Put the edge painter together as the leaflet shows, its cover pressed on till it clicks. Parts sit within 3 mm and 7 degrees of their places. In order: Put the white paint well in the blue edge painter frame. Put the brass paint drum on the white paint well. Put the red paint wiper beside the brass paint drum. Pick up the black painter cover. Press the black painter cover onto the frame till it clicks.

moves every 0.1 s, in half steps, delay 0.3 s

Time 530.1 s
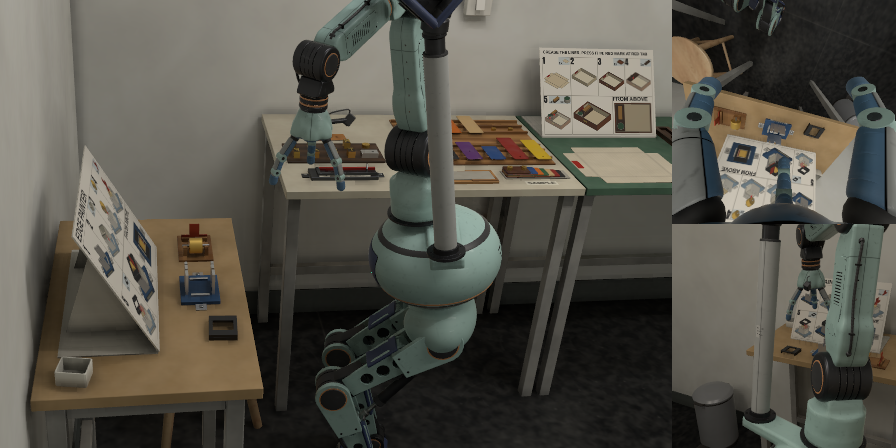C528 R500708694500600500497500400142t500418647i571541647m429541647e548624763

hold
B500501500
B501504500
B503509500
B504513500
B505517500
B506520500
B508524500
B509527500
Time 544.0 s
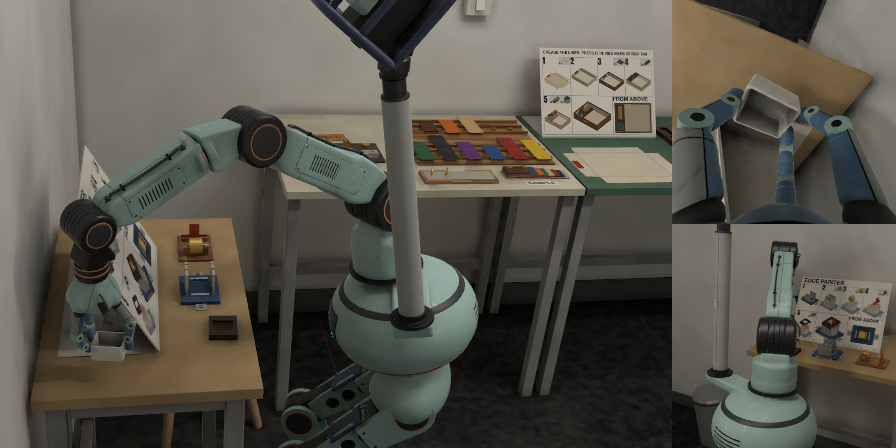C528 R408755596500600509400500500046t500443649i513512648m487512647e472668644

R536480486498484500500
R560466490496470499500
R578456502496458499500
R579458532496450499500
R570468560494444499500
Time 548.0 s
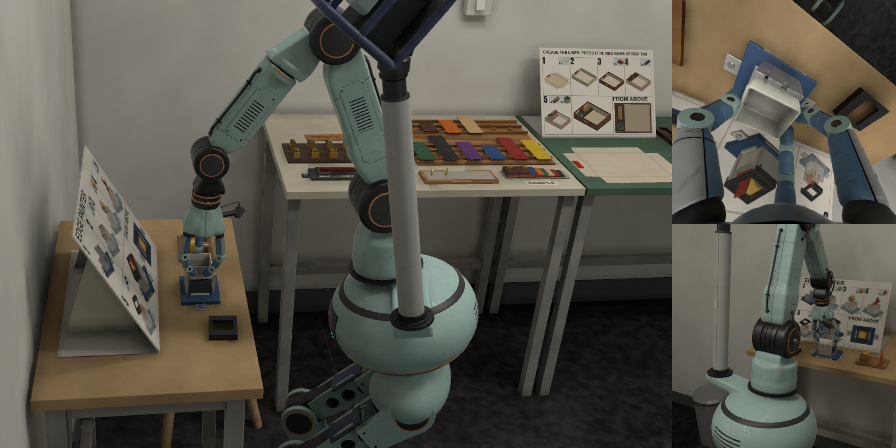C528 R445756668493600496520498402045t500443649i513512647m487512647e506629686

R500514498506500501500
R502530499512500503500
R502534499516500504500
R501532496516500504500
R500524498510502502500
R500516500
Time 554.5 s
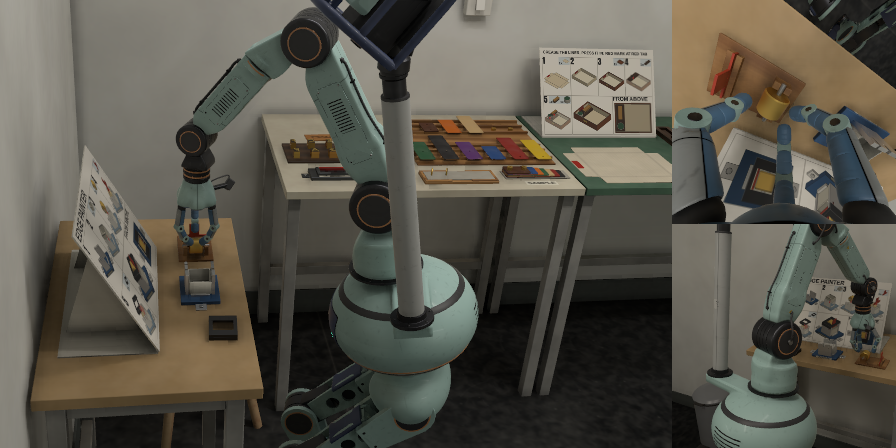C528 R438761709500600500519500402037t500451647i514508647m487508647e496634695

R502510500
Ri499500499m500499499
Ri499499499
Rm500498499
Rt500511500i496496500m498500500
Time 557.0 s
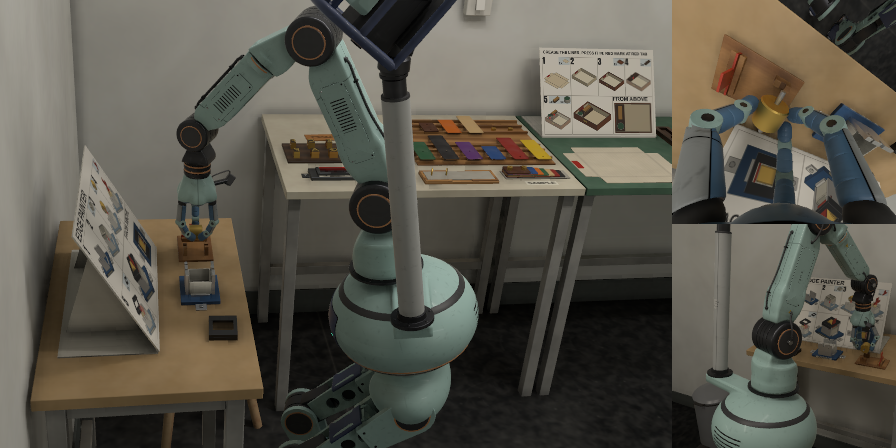C528 R438756709500600500519500402027t500459649i511506647m490507647e498633695

hold
hold
R505490481
R510480457
R515474432
R515476413
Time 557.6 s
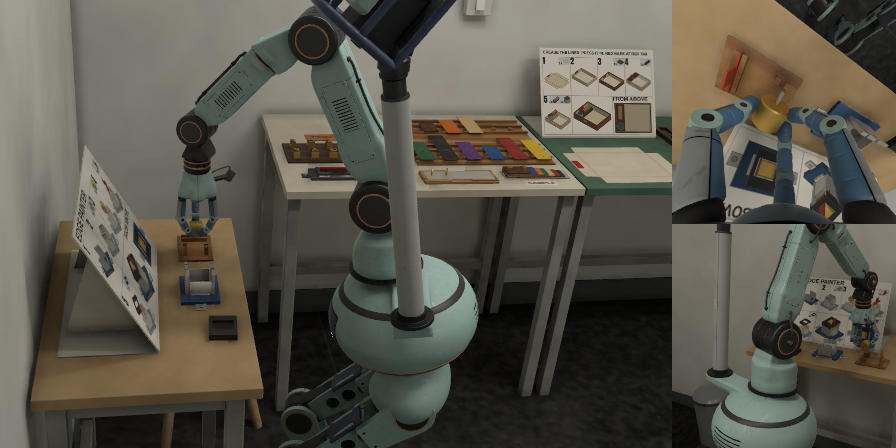C528 R438754709500600500519500402027t500459649i511506647m490507647e499632694

R517484403
R518496401
R517510405498502501500
R516518415
R514518435
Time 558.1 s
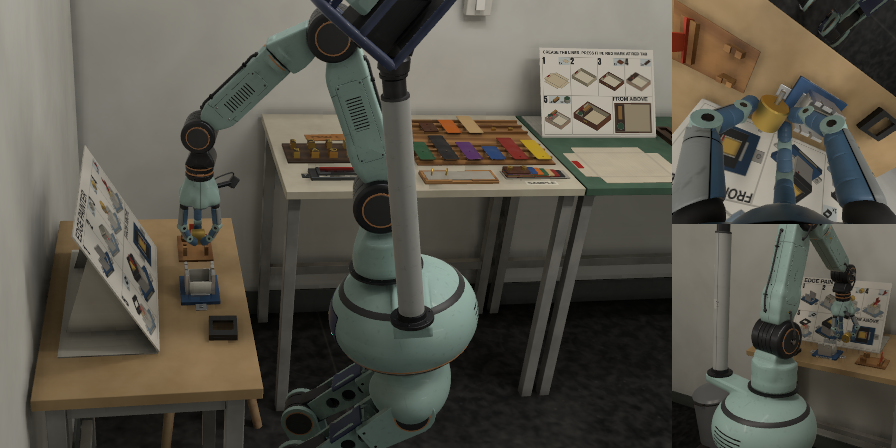C528 R443749684500600501519501402027t500459649i511506647m490507647e508628688

R511514455
R505508479
hold
hold
hold
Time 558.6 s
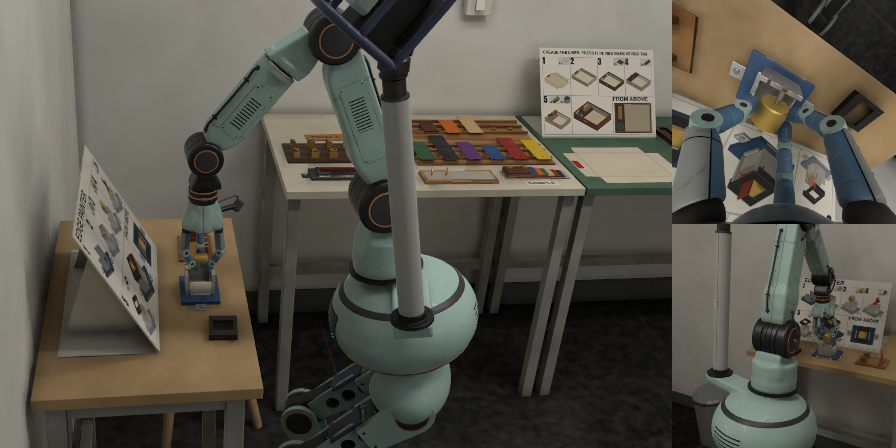C528 R446753669499600500518500402027t500459649i511506647m490507647e506629685

R500506500
R502514500
R502514500
R500512500500500502500
R500512500
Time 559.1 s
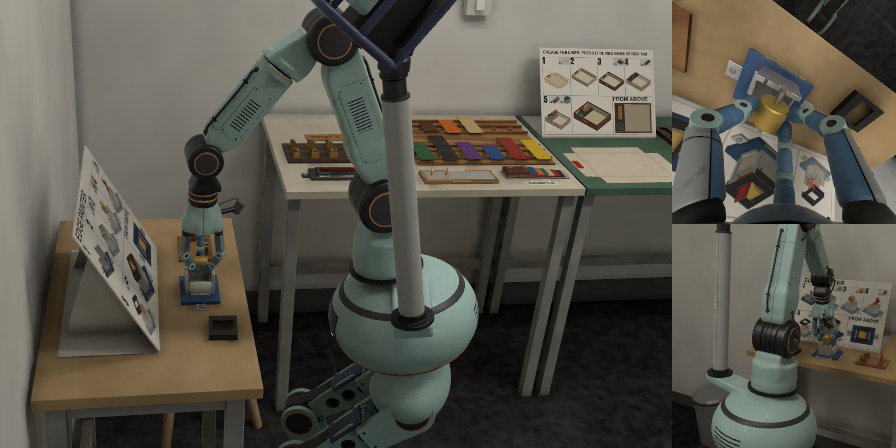C528 R446755669499600499518499402027t500459649i511506647m490507647e505630685

R500510500
R500508502
R500506502
Ri500499500m500499499
Rm499498499
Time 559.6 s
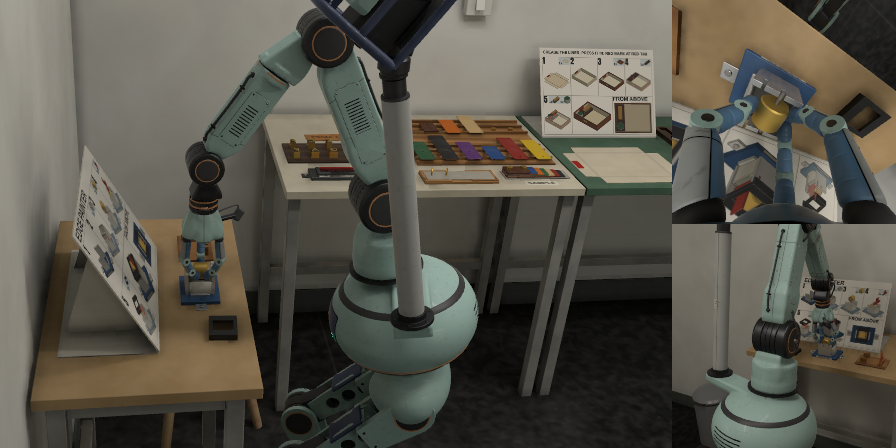C528 R446758669498600499518499402027t500459649i511506647m490507647e503630685

Rm499496498
Rm500493498
R500500500t500489499i502501500m500494498
Rt500488500i504502500m500495499
Rt500486500i505502500
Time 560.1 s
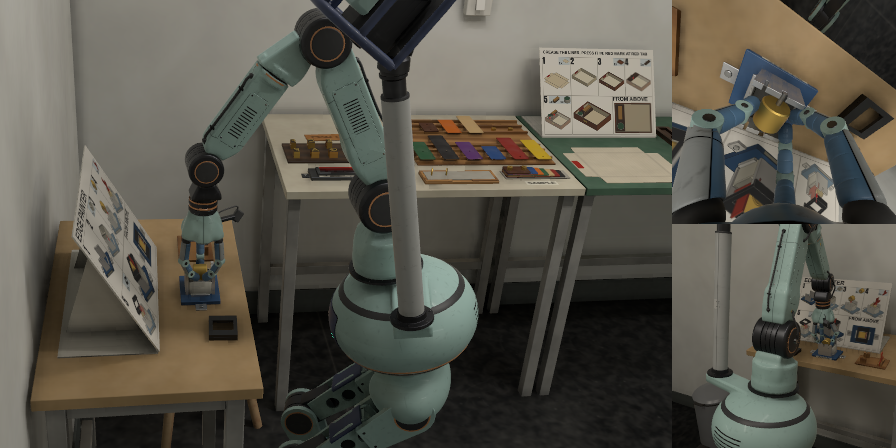C528 R446759669498600499518499402028t500461649i510509647m489508647e502631684

Rt500488499i503501501m500497501
Rt500495499i501500501m501498501
Rt500499499i499499501m501499501
Rt500502500i497498500m501500500
Ri496497499m501500499
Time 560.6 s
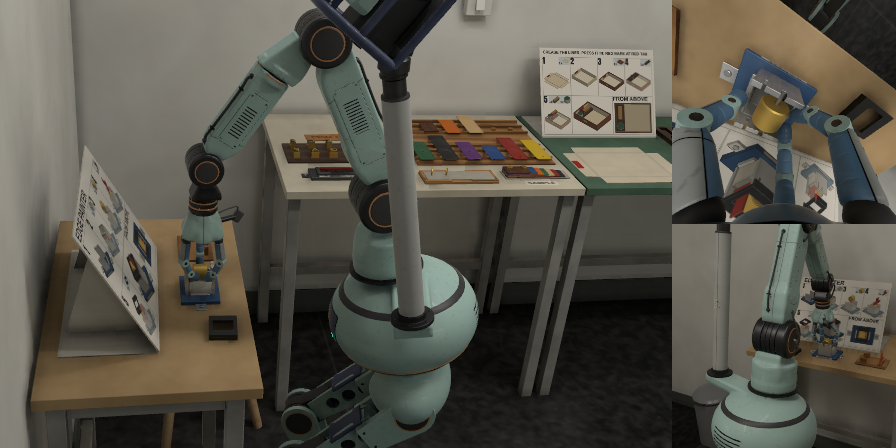C528 R446759669498600499518499402041t500444648i513511647m489507647e502631684

Ri495497498m501500498
Ri497497498m499501499
Ri499498499m498500499
Ri502499499
Ri505501500m499499500
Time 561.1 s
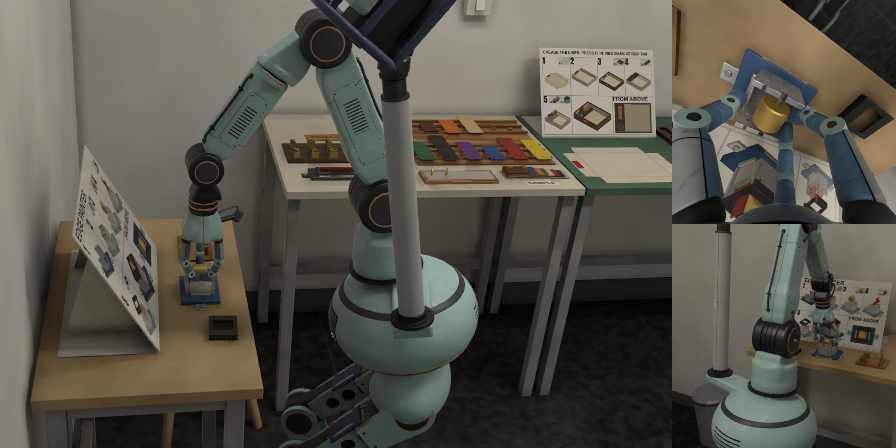C528 R446759669498600499518499402038t500445648i509509647m490509647e502631684

R500498500i506501501m500499501
R500482500i507502502m501499501
R502462500i507502503m502499501
R500446500t500502500i502501502m501499500
R499444506500504500500t500504499i498499499m499499499
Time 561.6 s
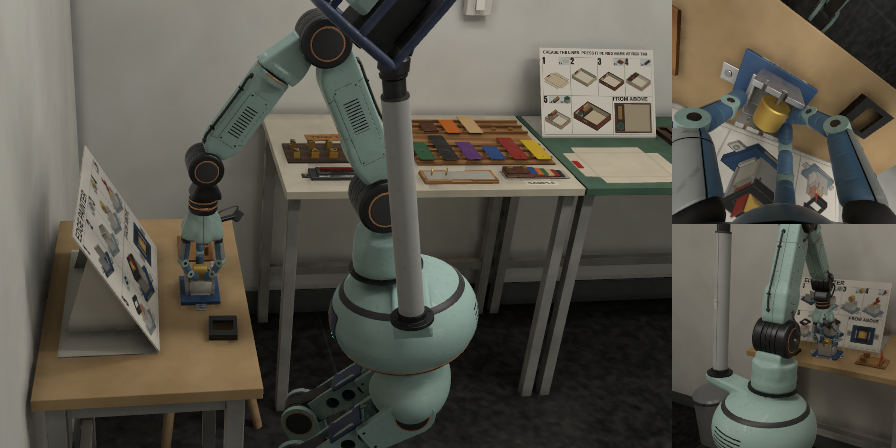C528 R446759669498600499518499402041t500445648i512510646m488509647e502631684

R494460532500522500500t500505499i496497498m498500499
R490482557500540498500
R488496567500552498500m498500500
R487504563500558498500t500501500i500499500
R488508557502560500500
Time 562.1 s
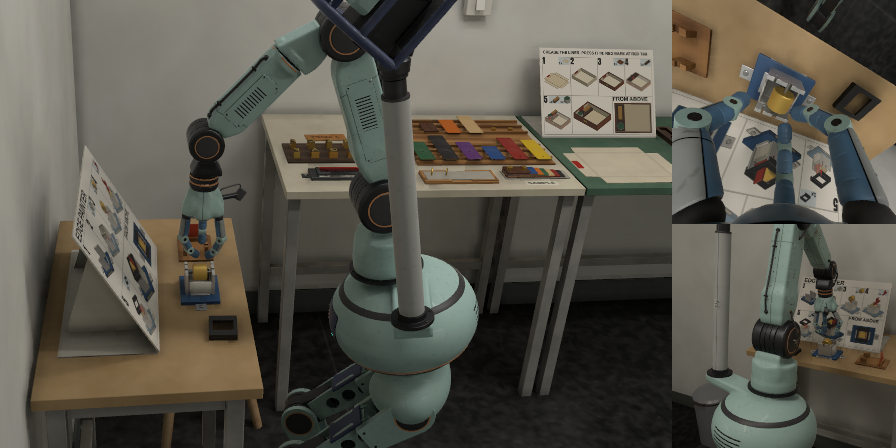C528 R445746674498600499507499400038t500450647i514509647m488508646e511627687

R489510553502560500500
R490510549500560500500
R493508548500560500500
R493506548502560499500
R491506547502560499500
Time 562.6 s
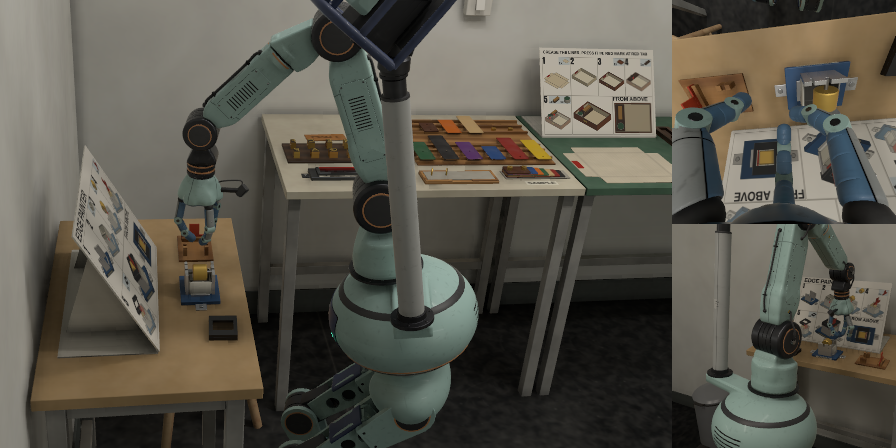C528 R442748691499600500448499415037t500451647i514508647m487508647e508628690

R489508547500560500500
R488506549500560500500
R488504549500560500500
R490506551500560500500
R491504555502558500500
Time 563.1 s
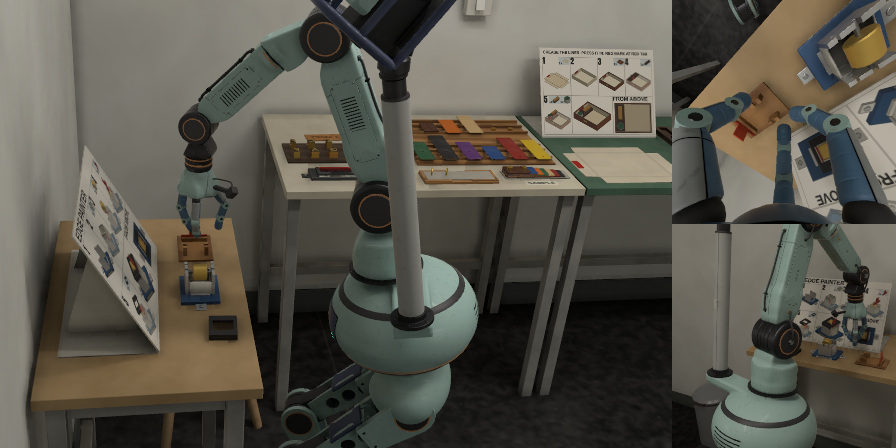C528 R439750703500600500412500453037t500451647i514508647m487508647e504630692

R492504560502560500500
R490504566500560500500
R488506565500554500500
R488506557502538500500
R492504541502520500500
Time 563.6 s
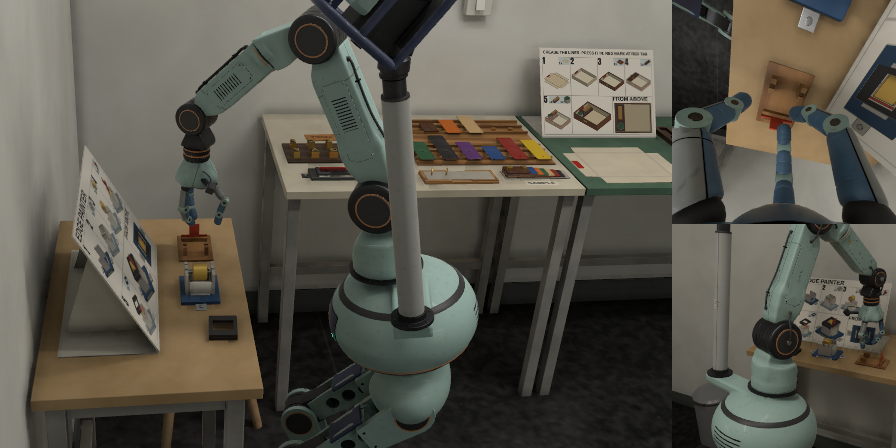C528 R436751718500600500400500509037t500451647i514508647m487508647e500632696

R497502522
hold
hold
R500500498500500500500
Rt500511500i505503500m495503500
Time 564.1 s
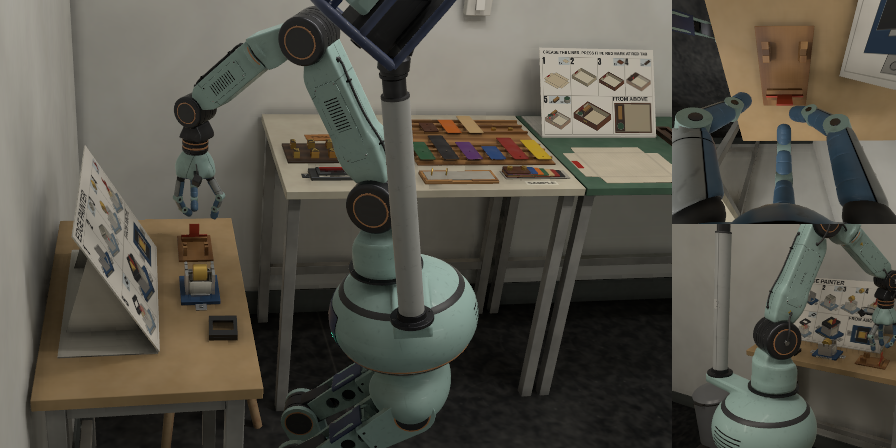C528 R434752730500600500406500533037t500451647i514508647m487508647e495635701

Rt500510501
Rt500510501i504502500
Rt500509500
Rt500510500
Rt500511499
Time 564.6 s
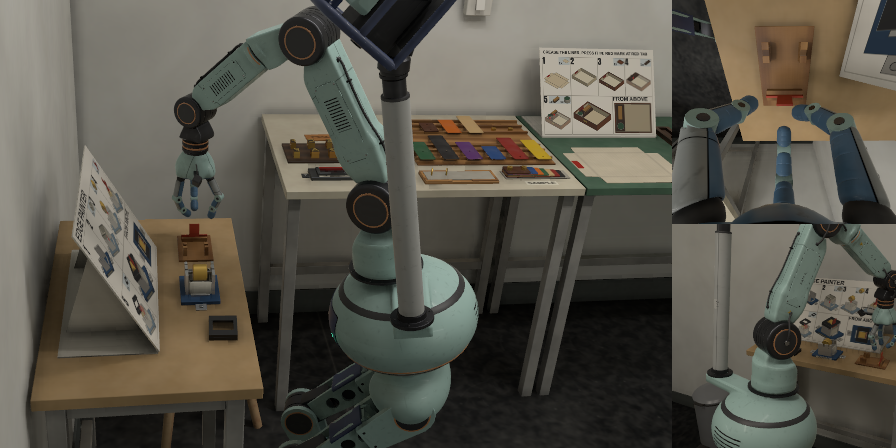C528 R434752729500600500406500533037t500461648i518510647m483510647e495635701

Rt500510499
Rt500507499
hold
hold
hold
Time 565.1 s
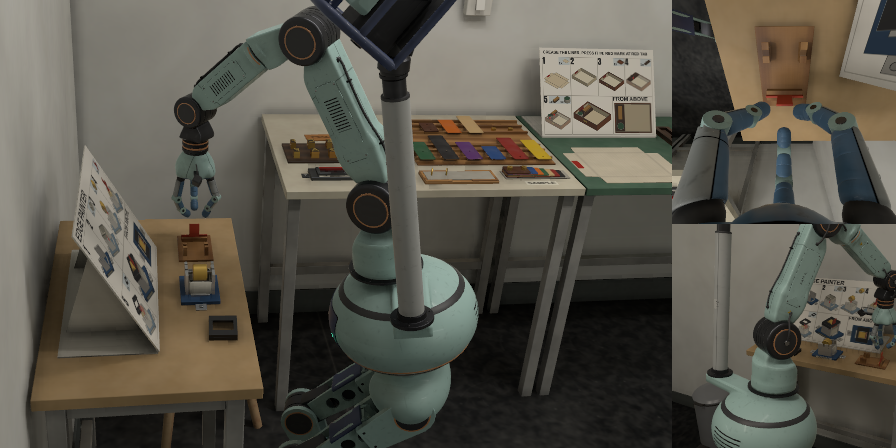C528 R434752729500600500406500533028t500476647i518510647m482510647e495635701

R500512500
R502522499
R501528496
R500528498
R500528498
R500524498
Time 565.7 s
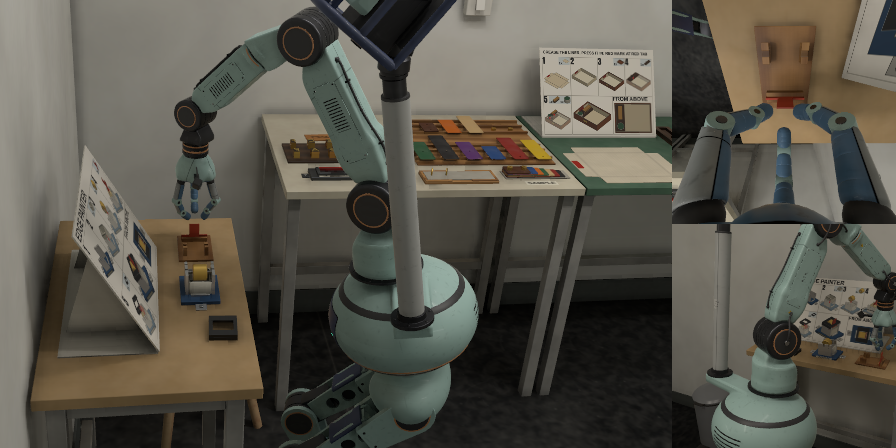C528 R434754729500600500406500533027t500477647i518510647m482510647e494635701

R500518500
R500512500
R500508500
hold
hold
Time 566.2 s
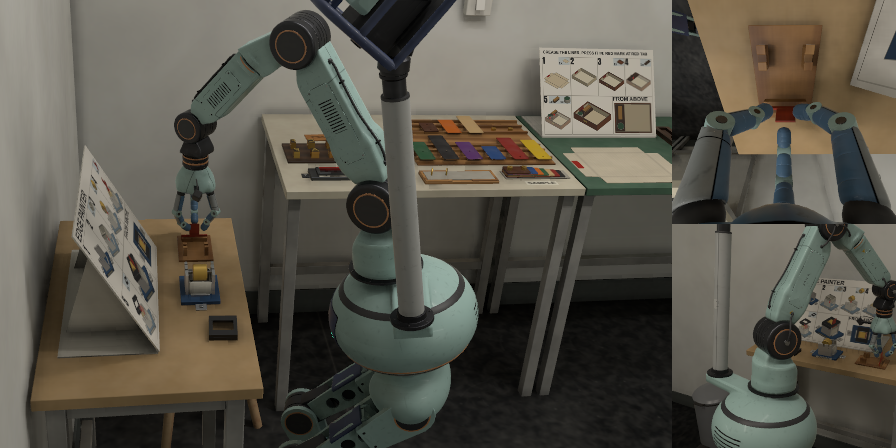C528 R434761729500600500406500533027t500477647i518510647m482510647e491638702

hold
Rt500505500i495497500m504497500
hold
Rt500505500i495497500m505497500
Rt500505500i495497500m505498500
Rt500505500i495497500m505498500
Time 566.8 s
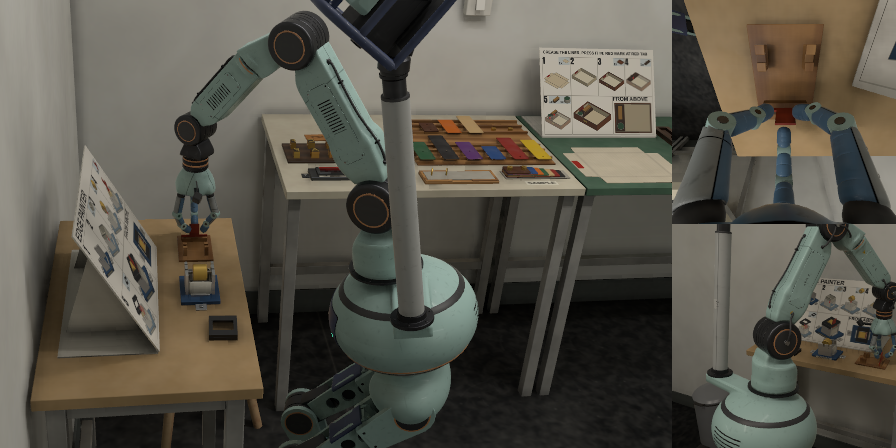C528 R434762729500600500406500533023t500479647i516509647m483509647e490638703

Rt500505500i495497500m505497500
Rt500505500i495497500m505497500
Rt500505500i494497500m505497500
Rt500505500i494497499m501500499
Rt500506496i490495493m511494493
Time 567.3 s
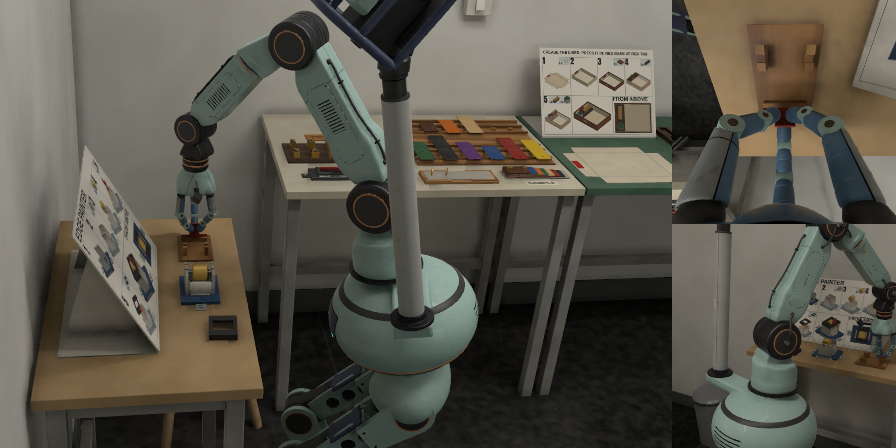C528 R434762729500600500406500533008t500487647i510505647m490506647e490638703

Rt500518488i475487480m526485479
Rt500522484i471485474m532481473
Ri472487476
Rt500521486i471485475
Rt500522486i471485474
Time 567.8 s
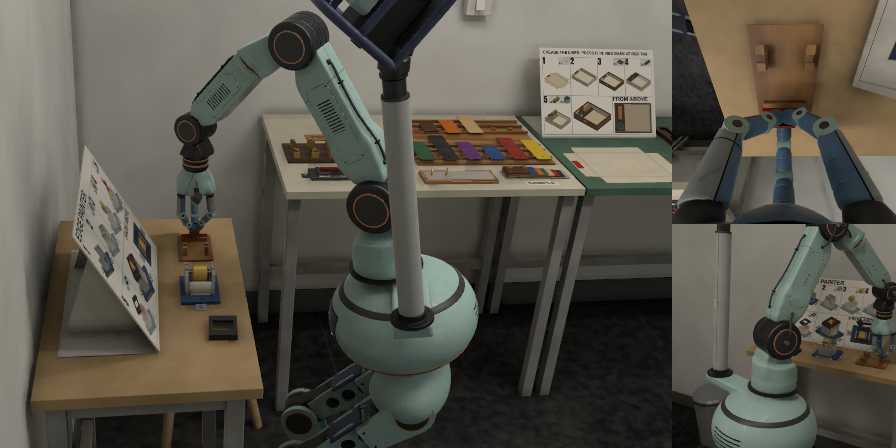C528 R434762729500600500406500533000t500492645i506501646m492505646e490638703

Rt500522485i470485473m531482473
R500496500t500523484i469484472m532482472
R500488500i469484471m532481471
R500478500t500524483i468484470m533481470
R500466500i468483469m533480469
R500462500t500525482i467483468m534480468
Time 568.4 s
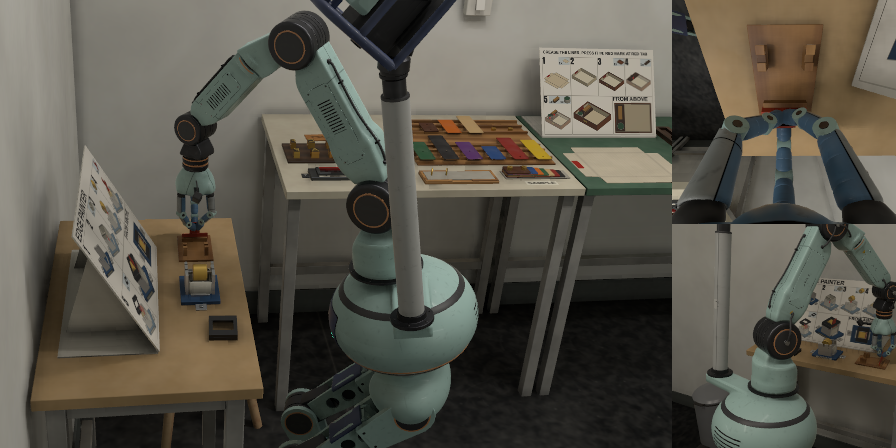C528 R434761729500600500406500533000t500493645i505501646m492504646e491638702

R502466500i467483467
R500476500t500526481i466483466m535479466
R500490500
Rt500527480i465482465m536479465
Ri465482464m536479464
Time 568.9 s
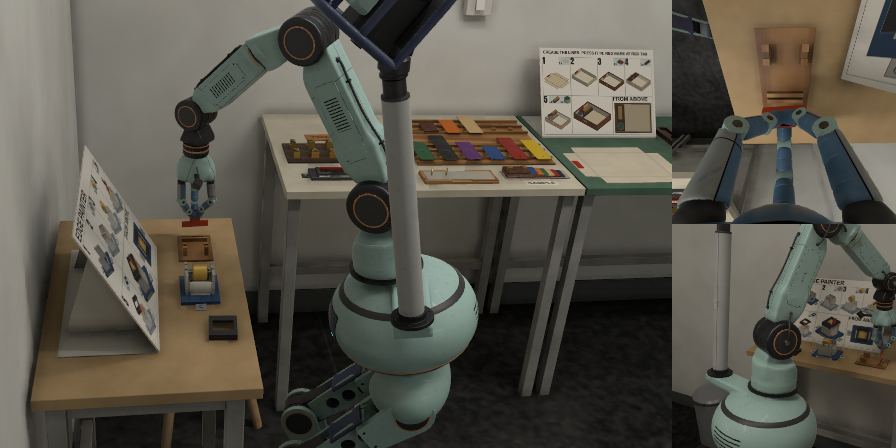C528 R434752729500600500406500533000t500493645i506501645m493505646e495635700

Rt500528479i464482463m536478463
R500498490i464482462m536478462
R503494470498500500500
R509490445496500501500
R515486423494502501500
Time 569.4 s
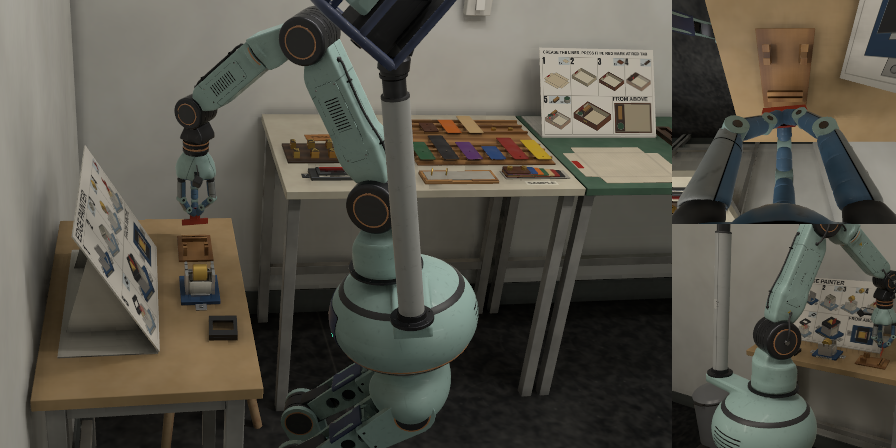C528 R434752728500600500406500533000t500493645i506501645m493505646e496634700

R518484410490504500500
R519484404488504499500
R519486404488504499500
R519488404488504499500
R519490404488504499500
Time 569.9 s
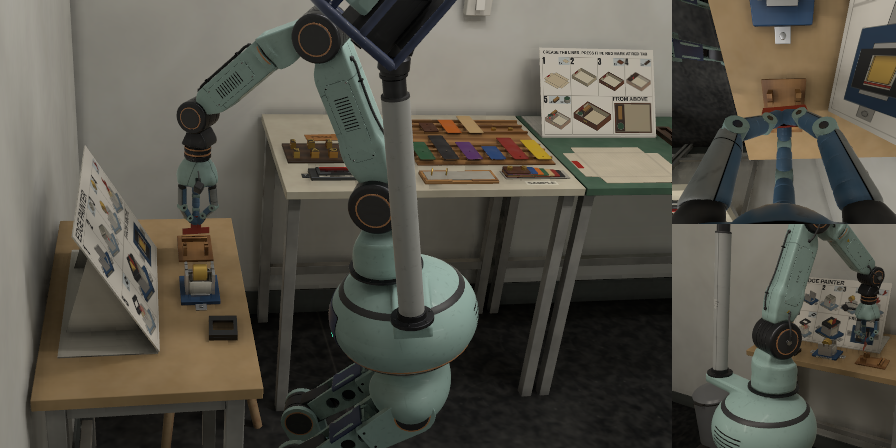C528 R439749707500600494406502535000t500493645i506501645m493505646e503630694

R518492410490504500500
R514498427492502500500
R508504449494502501500
R505506470
R501504488
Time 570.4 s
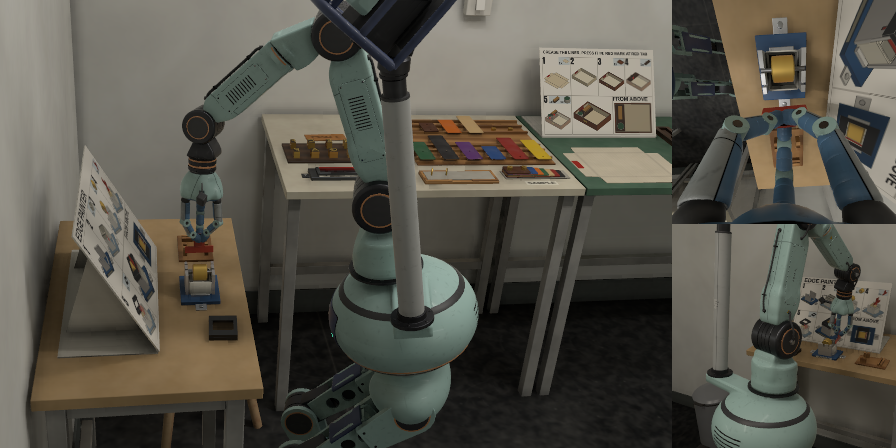C528 R444746682500599486407505538000t500493645i506501645m493505646e510628689

hold
hold
hold
R502506500498502500500
R502512500
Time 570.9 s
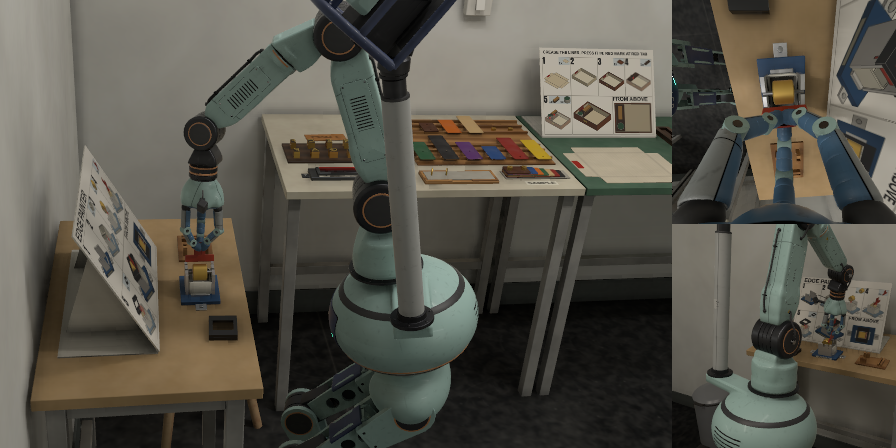C528 R444747678499599484408505538000t500493645i506501645m493505646e510628689

R502512500500502500500
R500508500
R500506502
R499502506
R500504510
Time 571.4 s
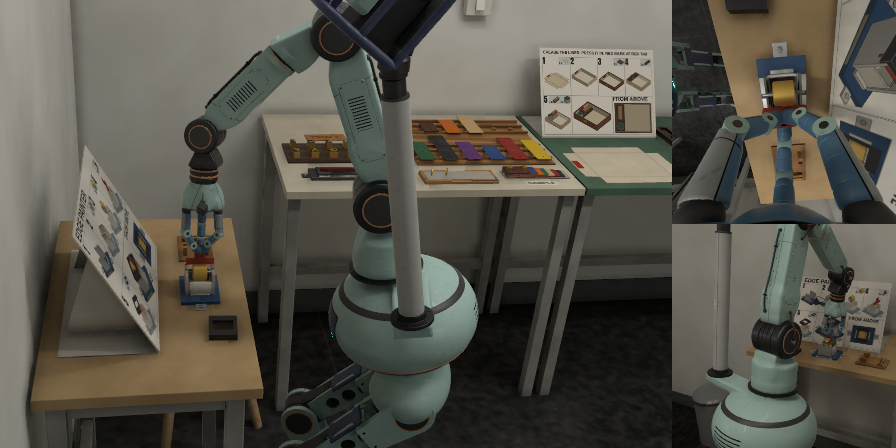C528 R445749679499599484408506540000t500493645i506501645m493505646e509628689

R500504510
R500502502508500502500
R501504494517500504500
R503506488524500504500
R503506486524500504500
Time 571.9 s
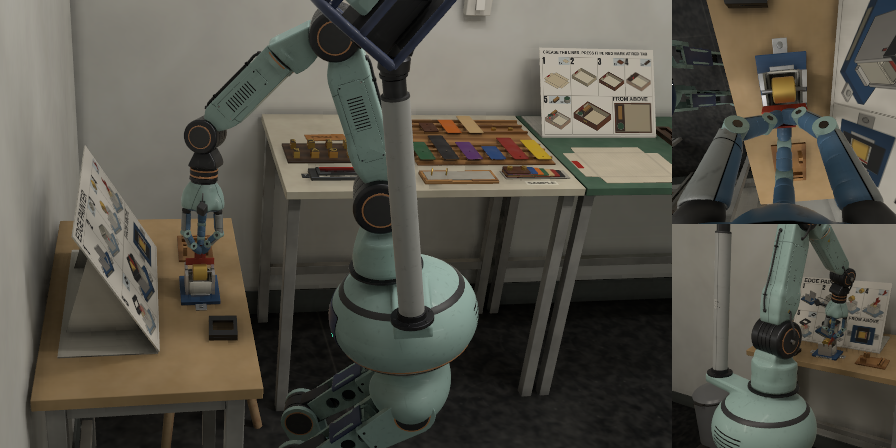C528 R444750680499599484408506540000t500493645i506500645m493504646e508628689

R502504490516500504500
R501500496
hold
hold
R500504500
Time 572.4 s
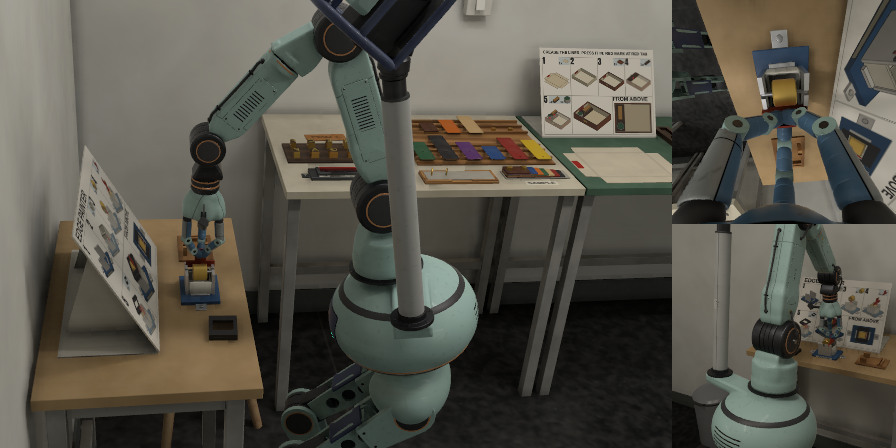C528 R445751678496600501408496540000t500493645i506500645m493505646e509628687

R500508500
R500510500
R499508498
R499506498
R500502500
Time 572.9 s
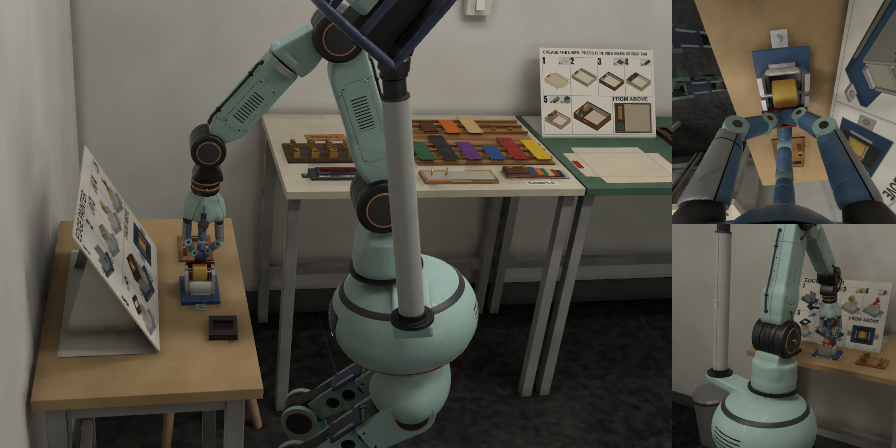C528 R445752678496600501408496540000t500493645i506500645m493505646e508628687

hold
hold
Rt500512492i477489481m524485480
Rt500483501i508507500m491505499
Rt500475505
Rt500469507i508509501m491506499
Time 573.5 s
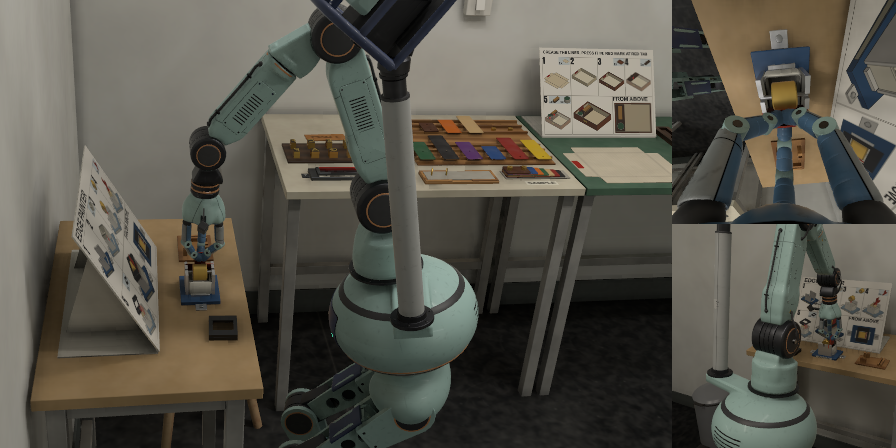C528 R445753678496600501408496540000t500493645i506500645m493505646e508628687

Rt500468504i510511502m490506500
Rt500468500i509507502m494503501
Rt500471497i505503501m497501502
Rt500479496i501499501m500499502
hold
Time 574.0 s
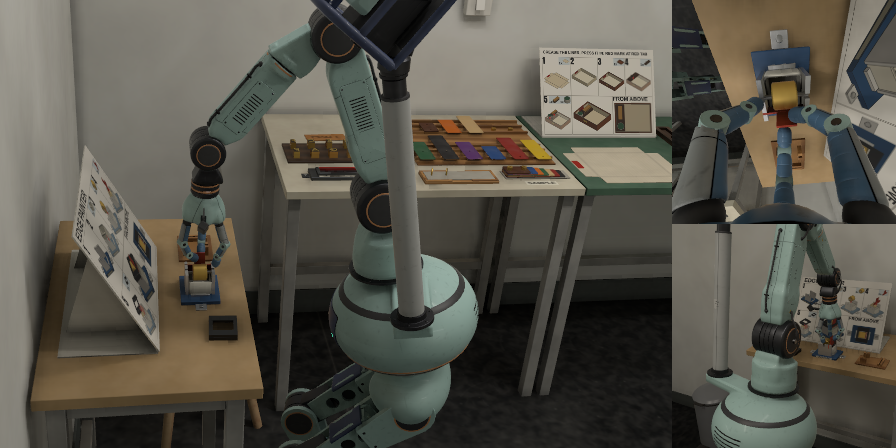C528 R445753678496600501408496540035t500460651i514509645m484510644e508628687

hold
R500482500
R501464496500498500500
R505464479500494500500
R508476461500490500500
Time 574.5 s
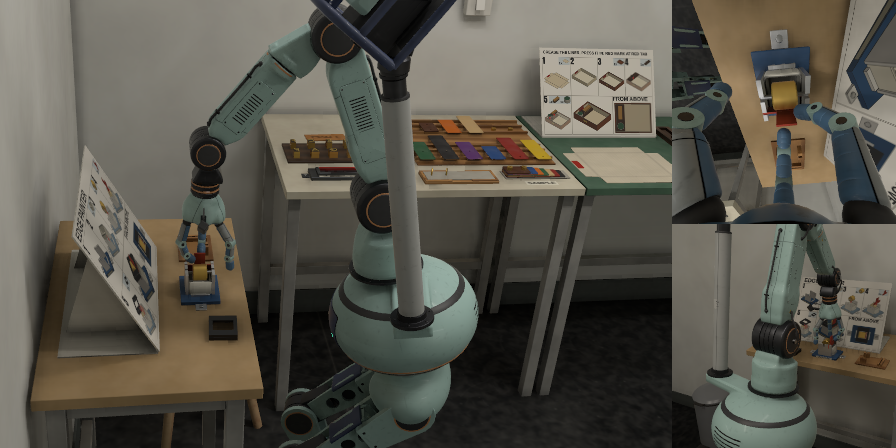C528 R445753678496600501408496540060t500429647i518511647m481511646e508628687

R512500443500480498500
R515520430499470496500
R516528428499468496500
R515528430499468498500
R517526432499468498500
